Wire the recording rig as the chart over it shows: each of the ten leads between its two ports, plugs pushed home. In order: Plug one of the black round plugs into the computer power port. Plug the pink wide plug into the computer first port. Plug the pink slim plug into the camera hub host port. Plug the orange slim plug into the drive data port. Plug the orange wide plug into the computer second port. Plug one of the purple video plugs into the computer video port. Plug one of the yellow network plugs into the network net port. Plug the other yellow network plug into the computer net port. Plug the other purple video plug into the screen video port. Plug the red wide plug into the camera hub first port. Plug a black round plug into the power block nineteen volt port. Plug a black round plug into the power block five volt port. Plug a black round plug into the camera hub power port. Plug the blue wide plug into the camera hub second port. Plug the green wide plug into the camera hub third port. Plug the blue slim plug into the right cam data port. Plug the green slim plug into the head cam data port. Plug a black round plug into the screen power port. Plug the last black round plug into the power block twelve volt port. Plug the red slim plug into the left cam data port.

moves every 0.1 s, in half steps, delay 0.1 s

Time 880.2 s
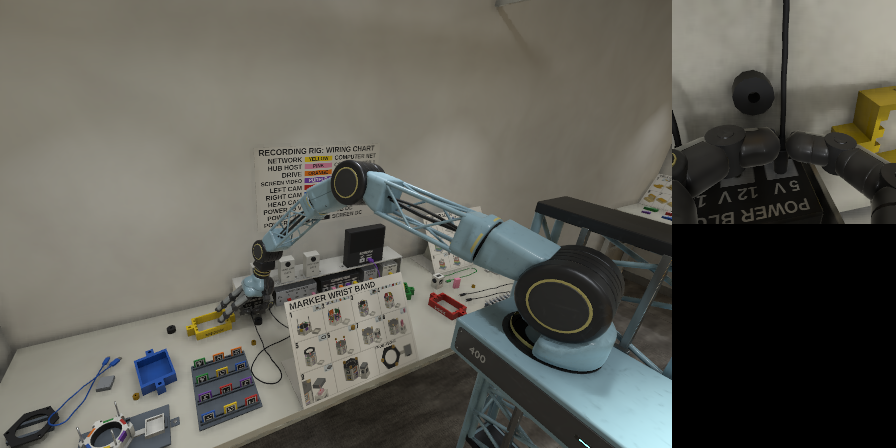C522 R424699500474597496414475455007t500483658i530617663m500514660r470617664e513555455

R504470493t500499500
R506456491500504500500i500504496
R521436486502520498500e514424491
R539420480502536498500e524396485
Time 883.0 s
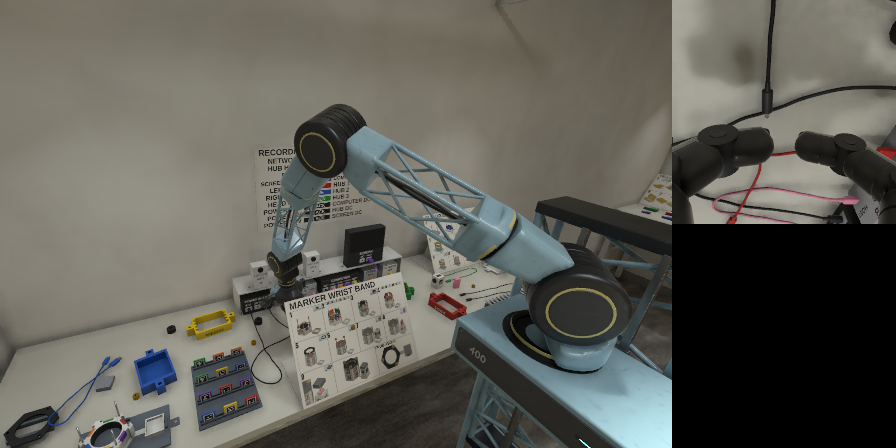C522 R464687480503597522438484577014t500480658i530621660m500518660r470624657e494523411

R495552495500508500500
R498542498
R500534500
R500528500
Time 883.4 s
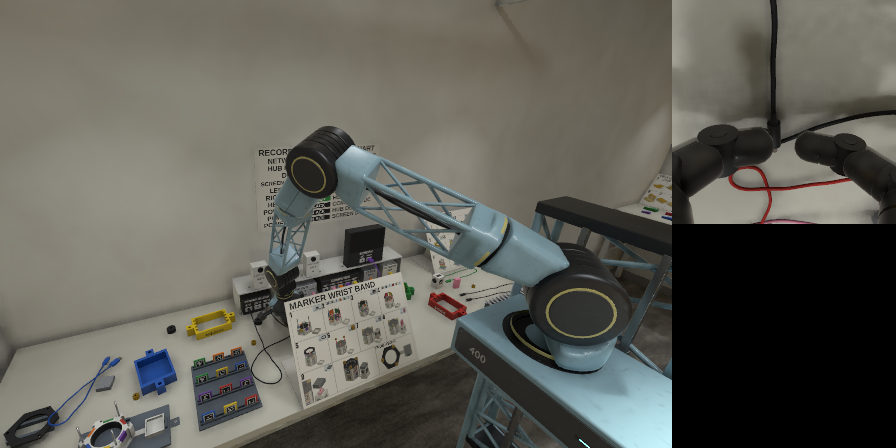C522 R463700479505598521443486581014t500480658i530621660m500518660r470624657e490534412

R500520500
R500516500
R500512500
hold
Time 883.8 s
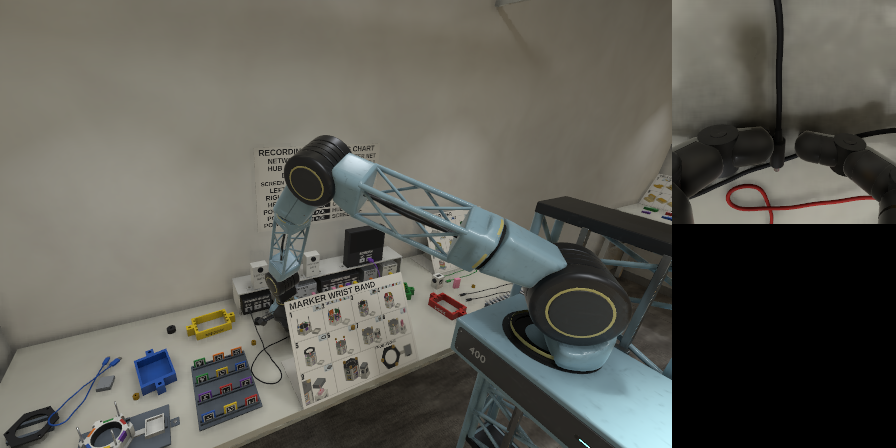C522 R463705479505598521443486581014t500480658i530621660m500518660r470624657e489538413

R502502498
Rt500503501i500503497m500497501
Rt500504501m500496501
Rm500495500
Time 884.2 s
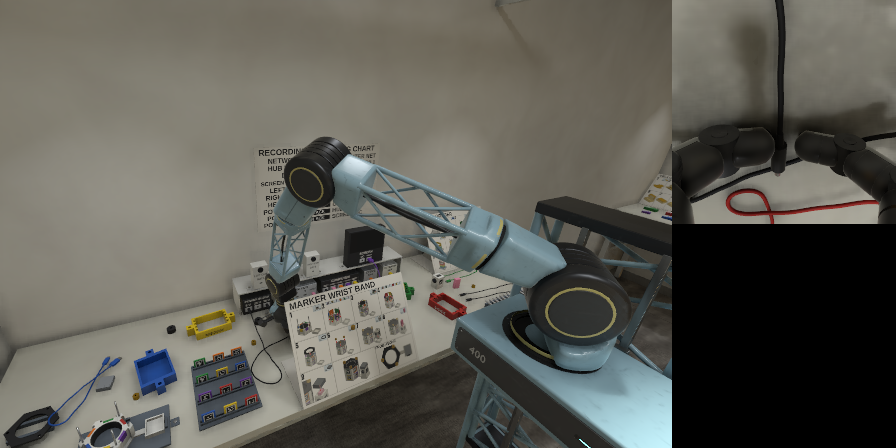C522 R463706479505598521443486581012t500482657i530621660m500517660r470624657e489538413

Rt500503501m500494500
Rt500503501m500495500
Rt500503501m500495500
Rt500500499m500497497r500499501
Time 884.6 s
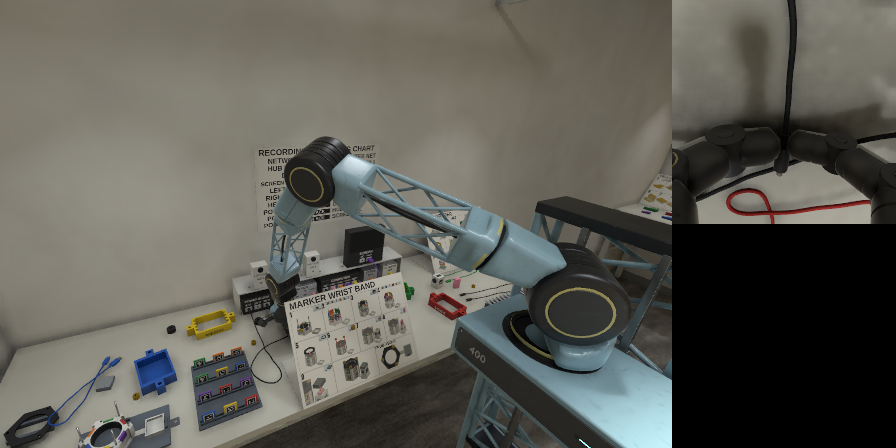C522 R463706479505598521443486581004t500485658i530620661m500512661r470624657e489538413

R500500502t500501498i500499500m500495496r500493506
Ri500496503
Rt500503498i500495504m500494497r500492506
R500494500t500502499m500496499r500492506
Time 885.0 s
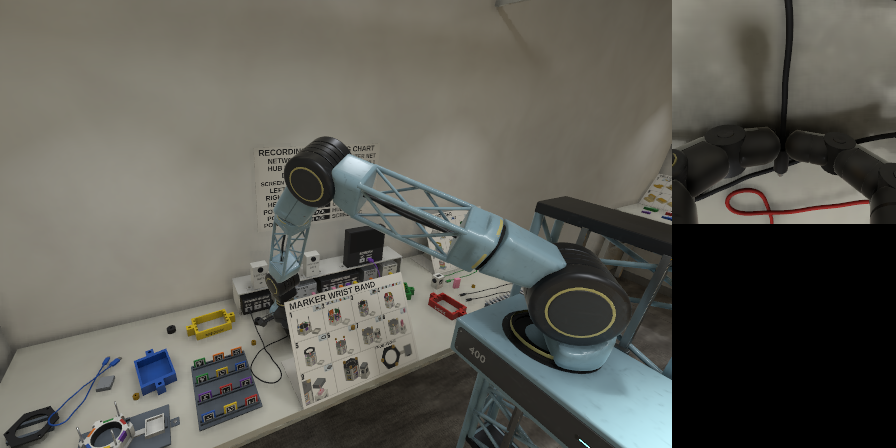C522 R463706479505598521443486581003t500485658i530616665m500511660r470620661e489538413

R500484500i500502498m500497499r500492506
R500474498r500494504
R500466498i500504497r500497502
R500464498i500506496
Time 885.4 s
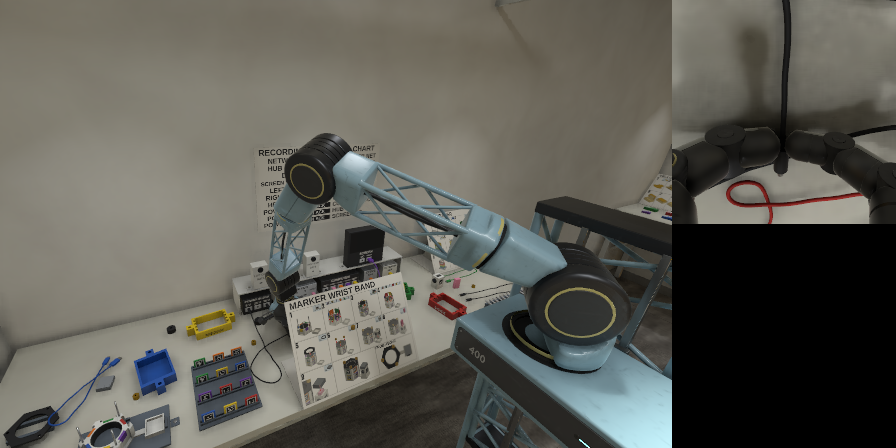C522 R463703479505598521443485581003t500485658i530610668m500511660r470611668e489536413

R500464498
R500472500
R498486500
hold
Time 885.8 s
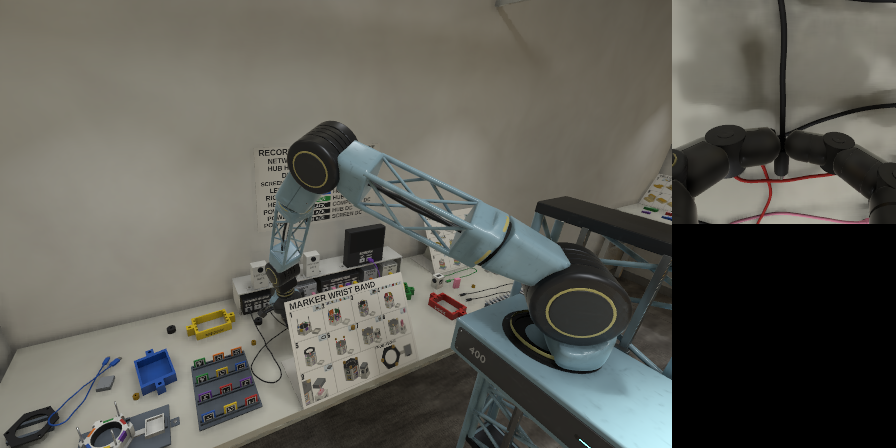C522 R464696479505598521443485581002t500485658i530615665m500511660r470610668e491530411

hold
hold
R500452502500498500500t500504498i500499501m500495497r500499501
R499404504500496500500i500496503m500493497r500495503
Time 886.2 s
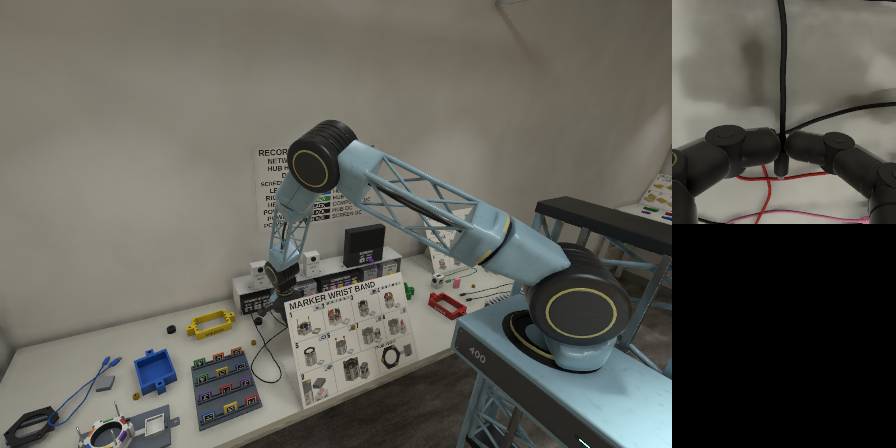C522 R463695479505598521443485581002t500485658i530616664m500511660r470610668e491530411

R499380504500494500500t500505497i500495504m500493496r500494504
R501388504498492500500t500505498i500495504m500492496r500494503
R497402512498484500500t500506497i500496503m500491494r500495503
R498418518498474500500i500497502m500489494r500496502
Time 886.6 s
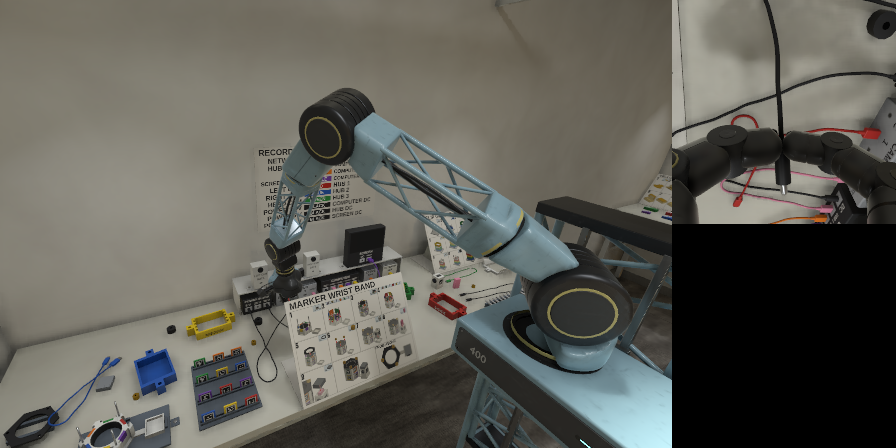C522 R463676479504598521440485579000t500486657i530612667m500509659r470605672e498513407

R497442526496462501500t500507496m500488493r500495502
R494466536496450501500t500508495m500486492
R492486545494440501500i500499501r500496502
R490494547494436501500t500510495i500498501m500485491r500497501
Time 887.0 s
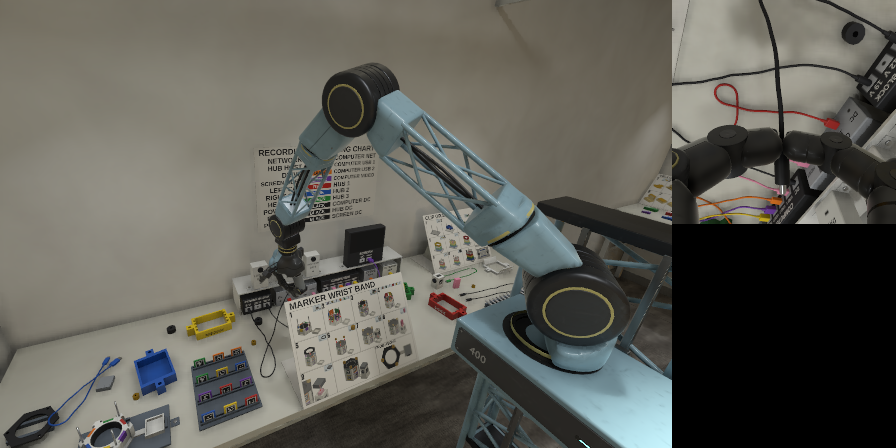C522 R462660485497598519421486559000t500486658i530609670m500509660r470598675e508502414

R490496549494436501500i500499500r500497501
R490498549494434501500
R489500551492432500500
R489502551492430500500
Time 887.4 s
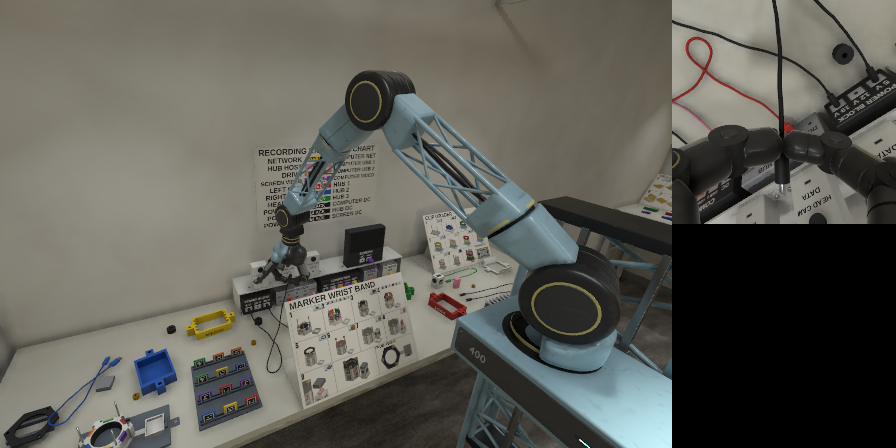C522 R459659495490599512402489516000t500487658i530603674m500509660r470594676e520504433

R490514549494436501500
R489530543494446499500
R491554533496458499500
R493578521498472500500
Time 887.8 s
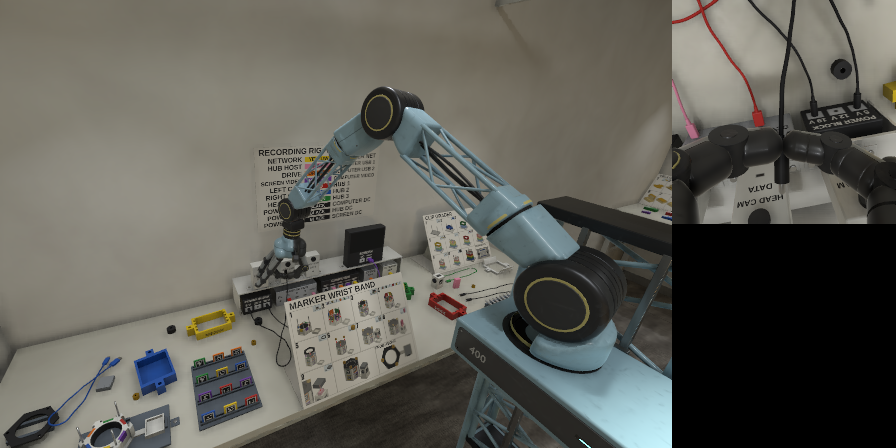C522 R457662505489599502405490470000t500487658i530602674m500509660r470594676e529513450

R497594512500484500500
R497602505500490502500
R497598503500494502500
R499588506
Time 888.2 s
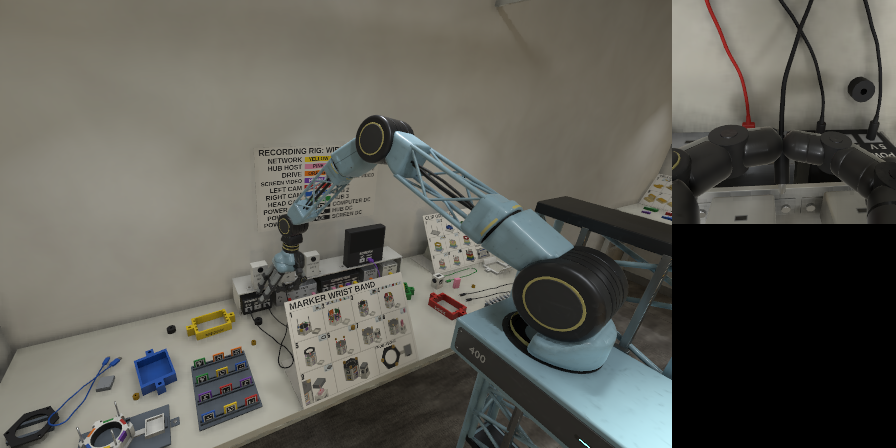C522 R456678508490599499411490456000t500487658i530602674m500509660r470594676e527530459

R496572507
R496558507502500500500
R499536506
R500514502t500508494i500506496m500487492
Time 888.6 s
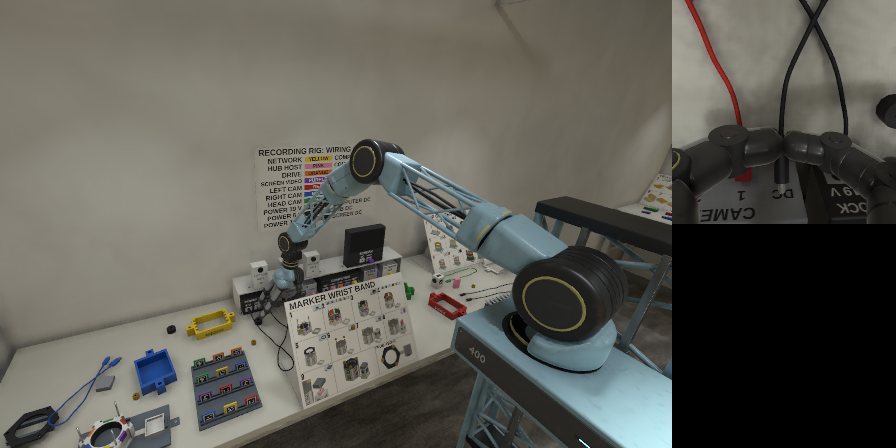C522 R455696510489599498412490454000t500487658i530602674m500509660r470594676e525544462

R500502500t500507495m500489493
Rt500504497i500505497m500493497r500499501
Ri500505497
R501502496494498507500m500493496
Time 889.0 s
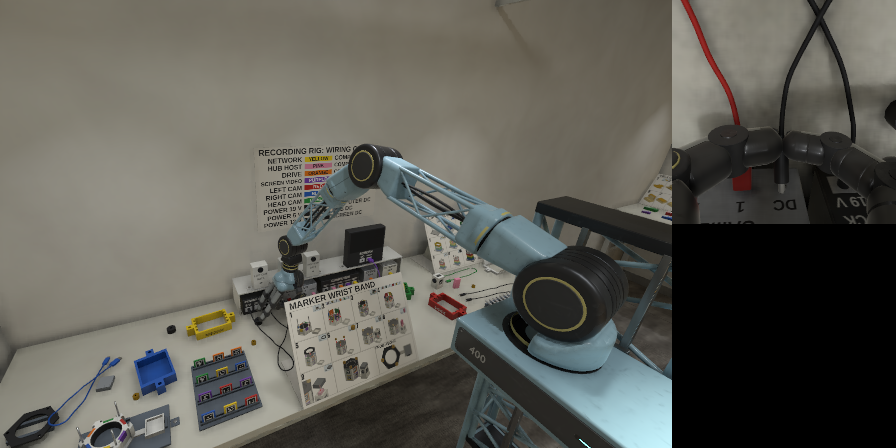C522 R455699510489599498412490454000t500487658i530602674m500509660r470594676e524546462

R502506490486498516500r500500499
R506510489479498522500t500506496m500492495r500501499
R506510489476496526500m500490494
R506506491479498522500t500506497i500501499m500491495r500501500
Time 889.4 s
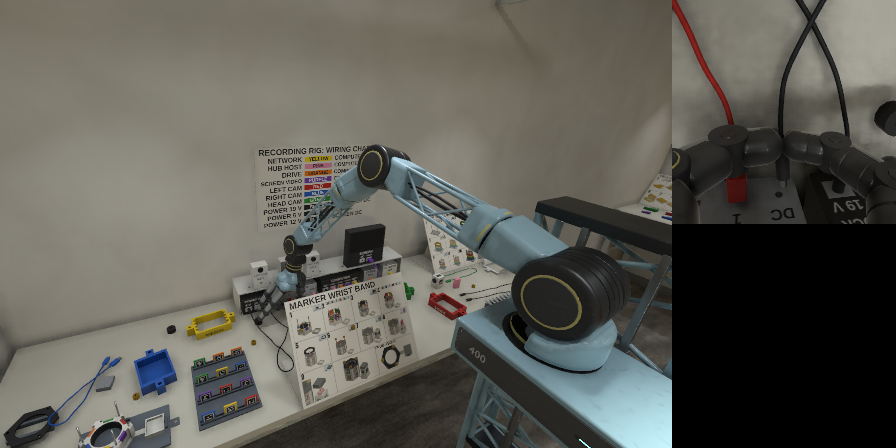C522 R455700509483598492413481454000t500487658i530607671m500509660r470593677e533548469

Rt500507497m500490494
R498500500505500497500m500489494
hold
R498498500503500497500t500507496
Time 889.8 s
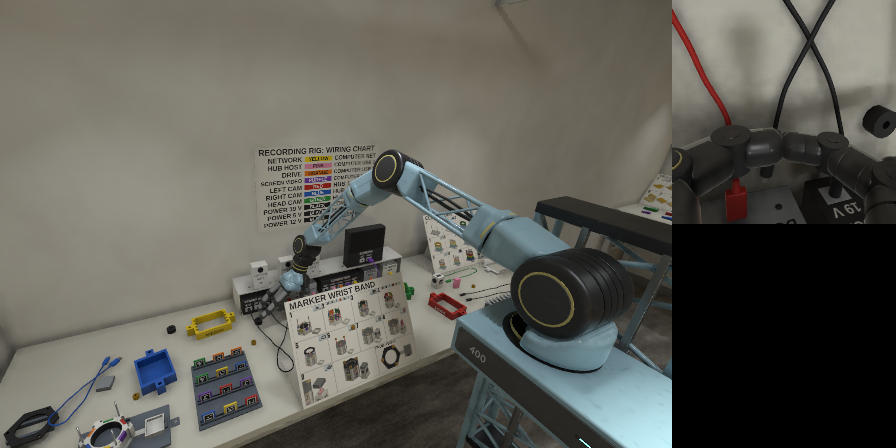C522 R456701507473595483416469455000t500489657i530603673m500506659r470595676e541552474

hold
hold
Rt500508496m500487493
R498500500500498498500t500508495m500487492
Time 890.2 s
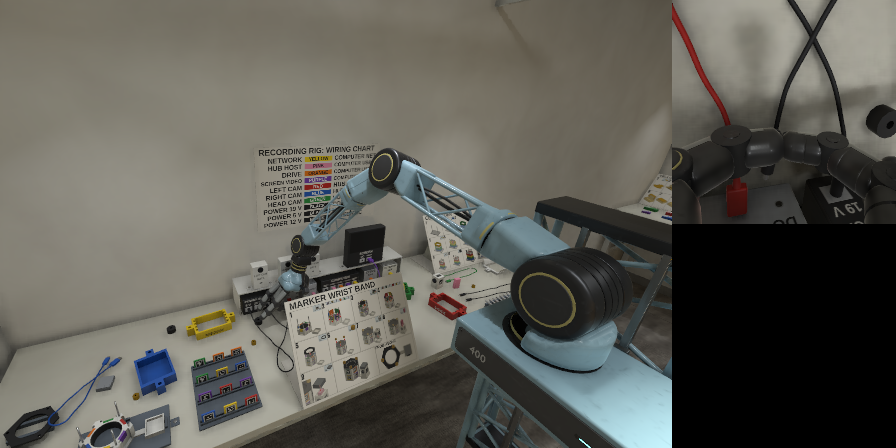C522 R456701508475595484416470455000t500489657i530603673m500506659r470595676e540551474

R497500503503492495500
R493500505506488491500m500486492
R491498506508486490500
R491500504508484490500
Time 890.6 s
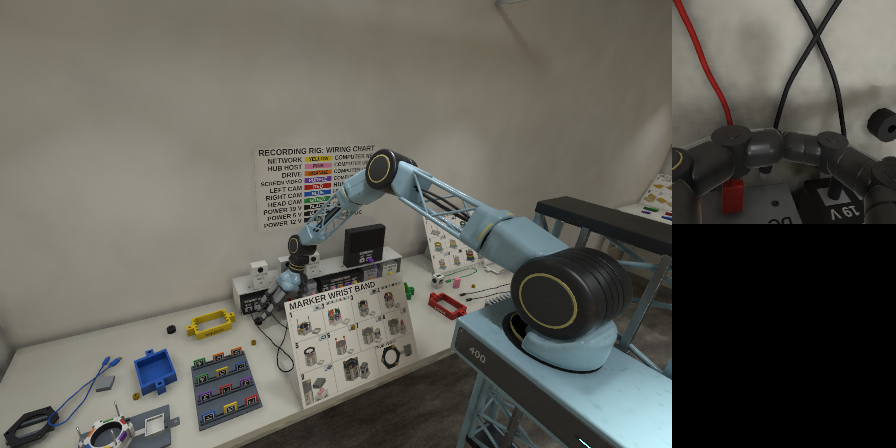C522 R455701508479597485417474450000t500489657i530603674m500506659r470595676e536552472

R491500506510484490500
R491500504510486490500
R491498504510486490500
R493500505508488491500
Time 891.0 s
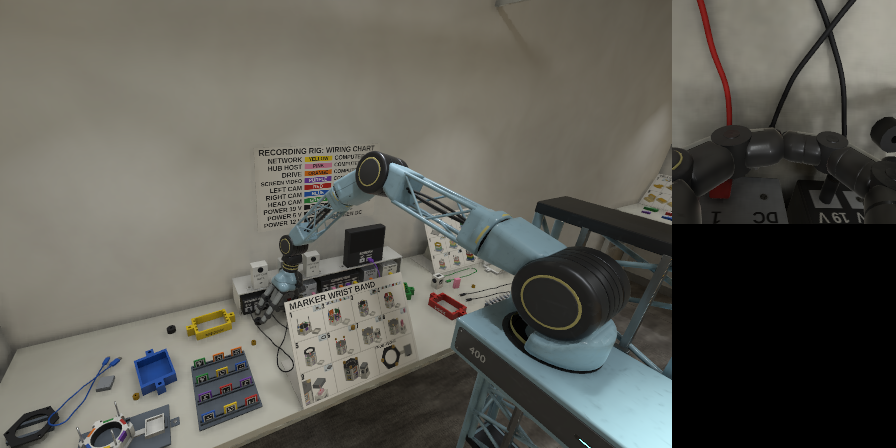C522 R453701509488599490422484440000t500489657i530603674m500506659r470595676e529552467

R496500501505492495500
hold
hold
hold
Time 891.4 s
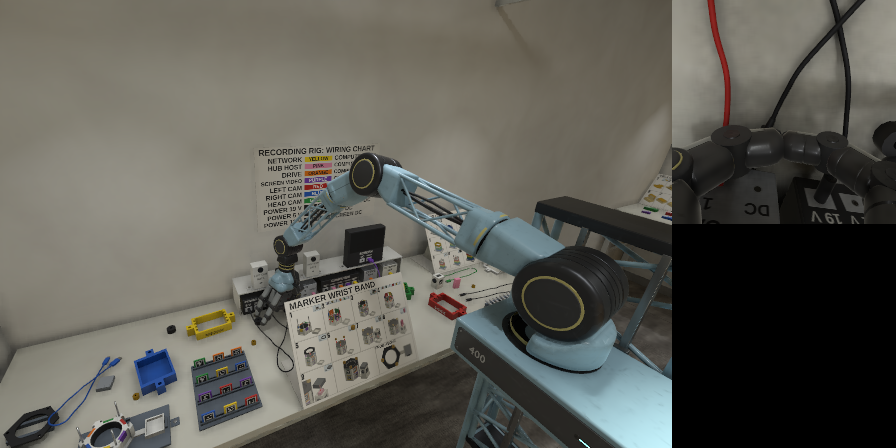C522 R453701510492599493425489434000t500489657i530603674m500506659r470595676e526552465

hold
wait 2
R498500502
R497500505
R496500507
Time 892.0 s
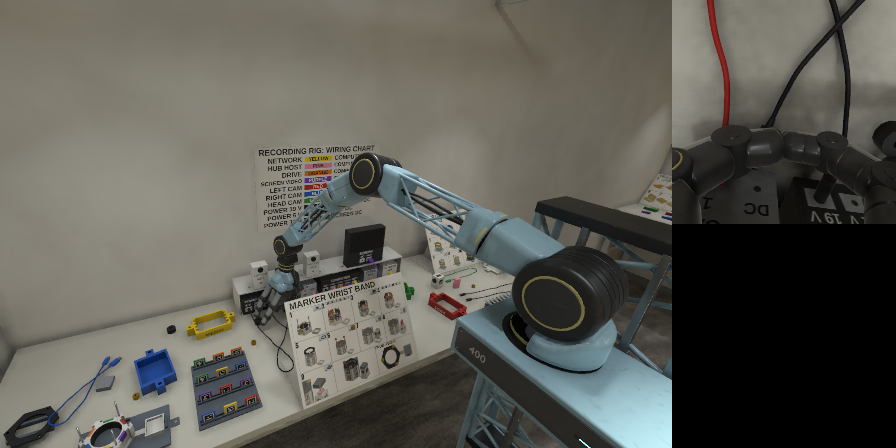C522 R452701510492599493425489434000t500489657i530603674m500506659r470595676e525552465

R496498507
R497498505
hold
hold
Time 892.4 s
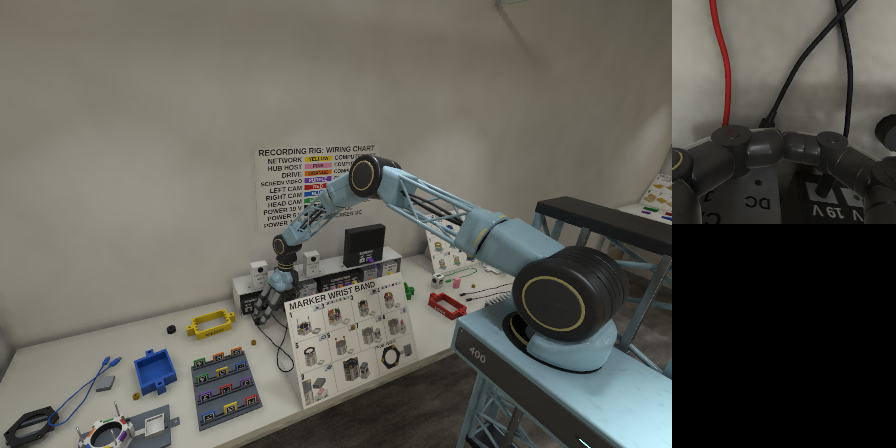C522 R451701511492599493425490434000t500489657i530603674m500506659r470595676e525554465

R500502502498500500500t500508496
hold
hold
hold
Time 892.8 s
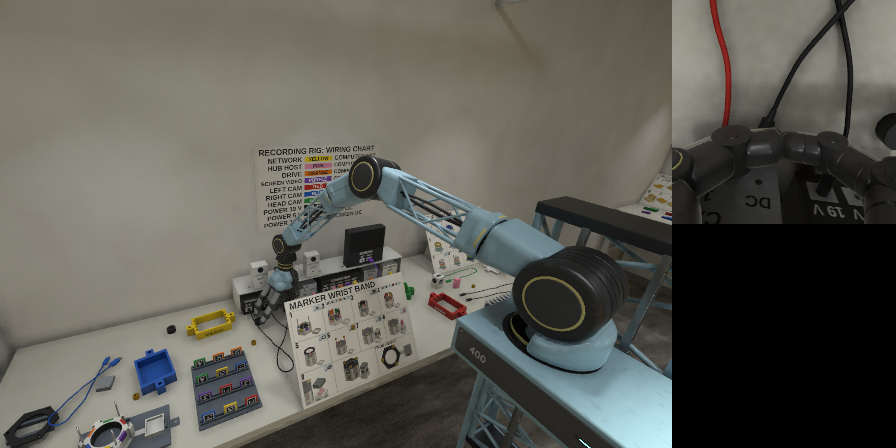C522 R451701512492599493425489435000t500489657i530603674m500506659r470595676e525554465

R503494497i500506496m500488493r500502499
R504486491t500505498i500508495m500493496r500513493
R506470489t500498500i500515490m500503500r500517491
R507460487500502500500t500499501i500520484m500504501r500522486
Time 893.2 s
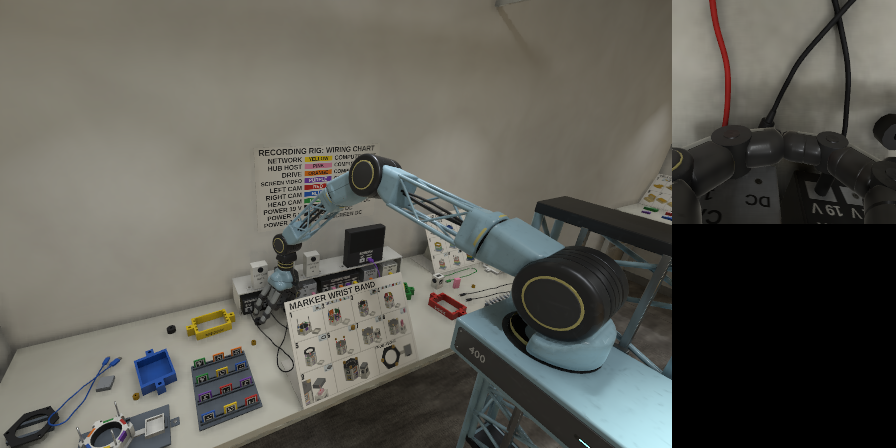C522 R452700511492599493425489435000t500489657i530605672m500506659r470598674e525552465

R508460490503510503500t500496500i500515488m500506500r500518487
R508468491505518503500t500493500i500511491m500508500r500513490
R506476491507526504500t500493500i500505496m500507500
R506484493507532506500i500503497
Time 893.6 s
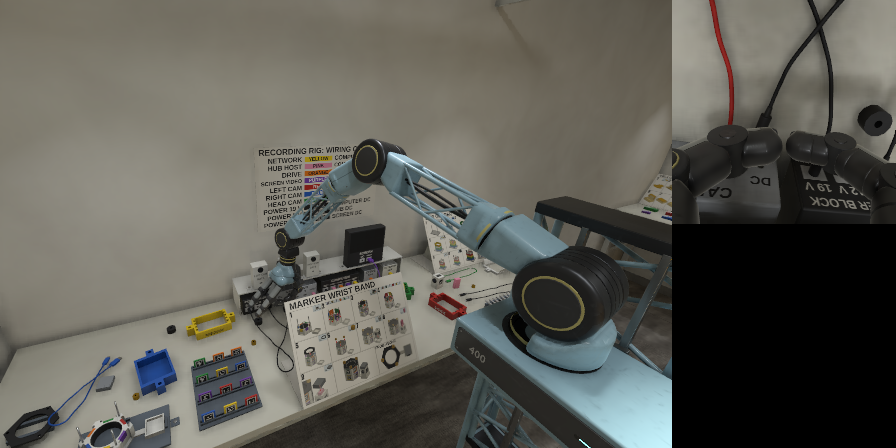C522 R453692509490599496421490440004t500485658i530622659m500513660r470622659e527542463

R508486493509536506500
R509486496511536504500
R506486493511534504500
R504486493511532504500
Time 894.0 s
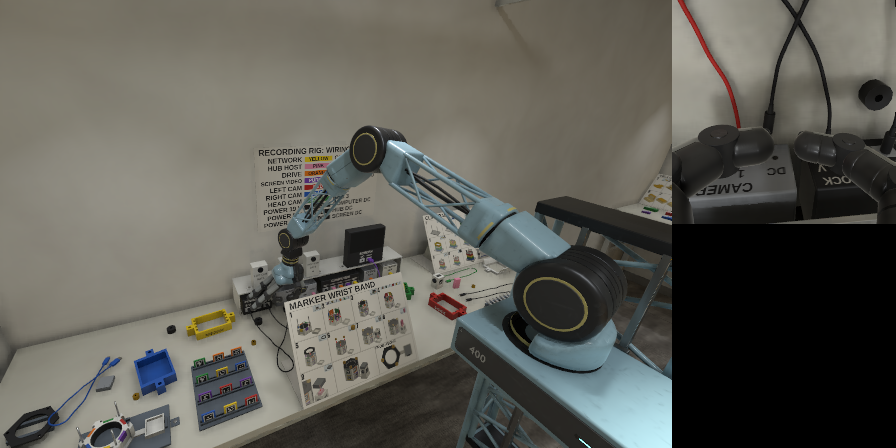C522 R455689508486599505408489461013t500481658i530625657m500517660r470625657e523533457

R505490497508520502500
hold
hold
hold
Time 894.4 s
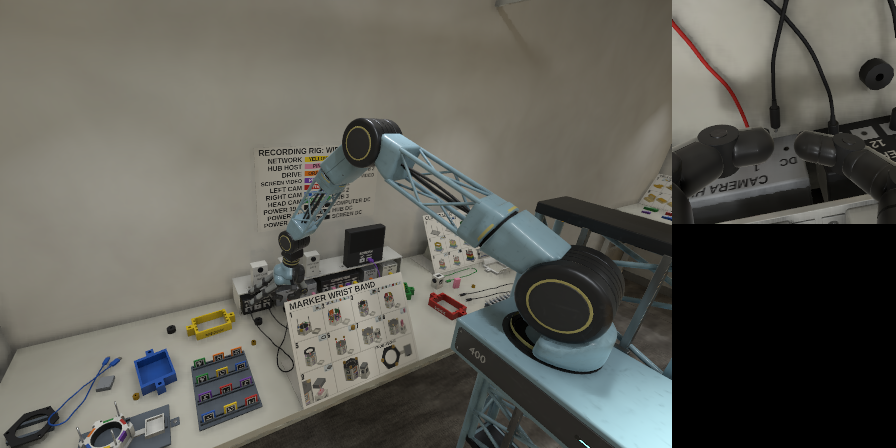C522 R455687507485598513404489475014t500480658i530625657m500517660r470625657e519528450

R505526485499500504500
R513552470496500507500
R515562468496500509500
R511552476498500508500
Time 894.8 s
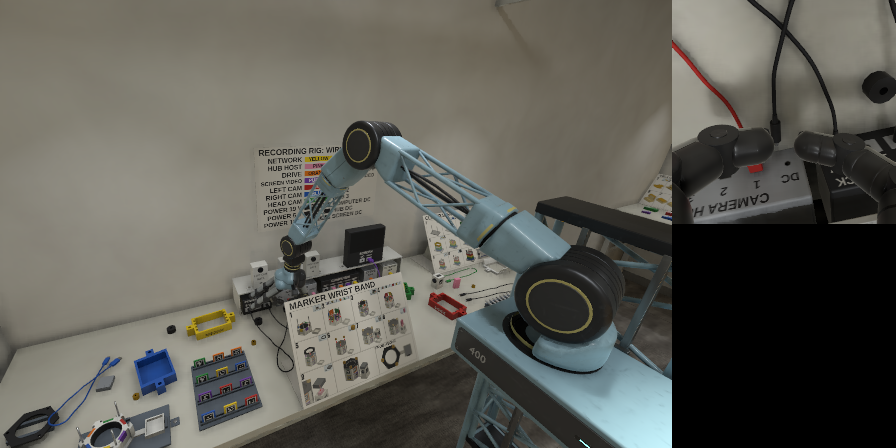C522 R456690505484598512404487475014t500480658i530625657m500517660r470625657e520531452

R507544487
R503538495500498502500
R500528500
R502520500
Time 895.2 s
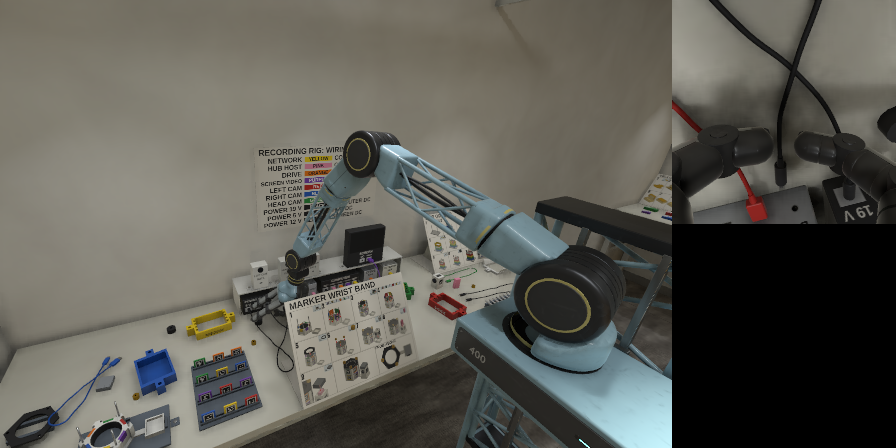C522 R458701501480597511405483475014t500480658i530625657m500517660r470625657e520537456

R500514500
R500512500
R500508500
hold
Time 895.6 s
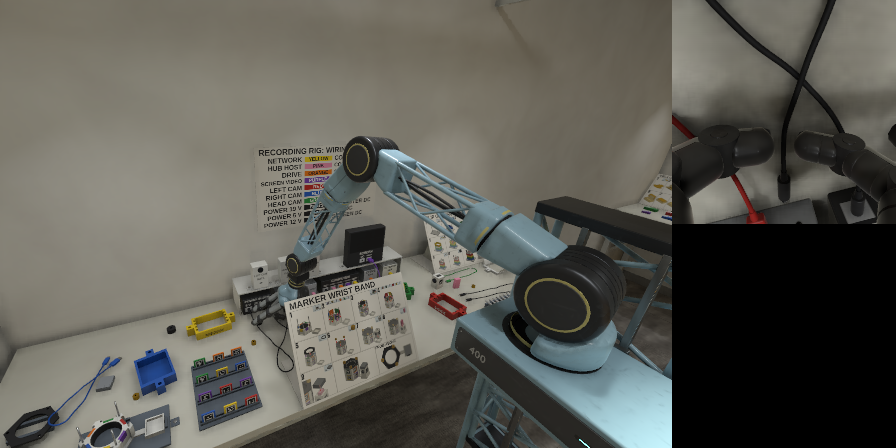C522 R458706501480597511405483475013t500481657i530625657m500517660r470625657e520540457

Rt500501502m500498500
Rt500504502m500495500
Rm500495500
Rt500503501m500495500
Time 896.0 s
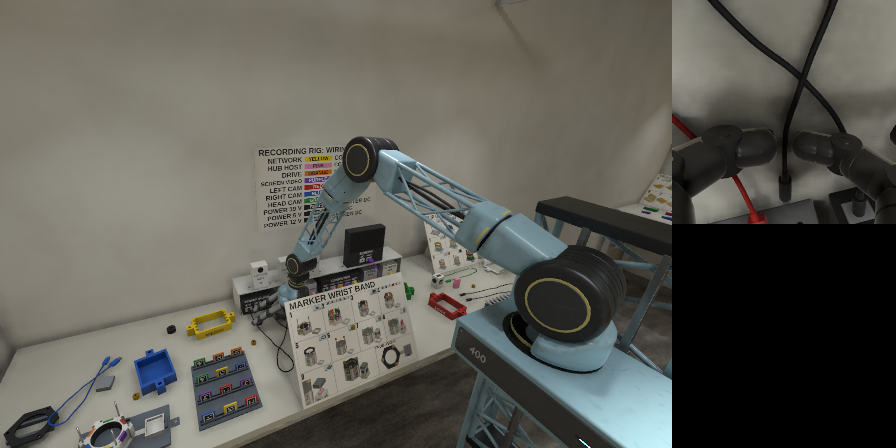C522 R458706501480597511405483475007t500484657i530625657m500515660r470625657e520540457

Rt500503501m500495500
Rm500495500
Rt500503501m500495500
Rt500503501m500495500
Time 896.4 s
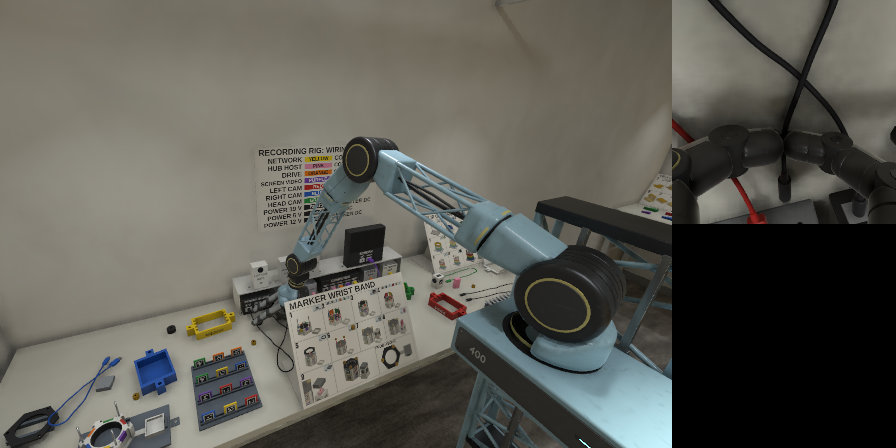C522 R458706501480597511405483475000t500488657i530625657m500509660r470625657e520540457

Rt500503501m500494500
R498502498t500499501m500498499
Rt500501499i500498502m500495497r500499501
Rt500504498i500493506m500492495r500495504
